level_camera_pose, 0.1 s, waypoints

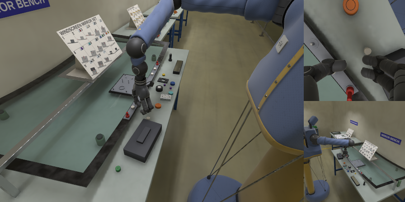R -57 637 709, 0 100 0, 58 0 -81, 31, tips 0 -28 158, 15 26 160, -15 26 160. Base. Camera 701, 0 63 78, 100 0 0
R486659427500600500558500419031t500500500i500500500m500500500 B500500500

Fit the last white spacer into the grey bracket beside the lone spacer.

R493663423500600500574500433031t500500501i500499500
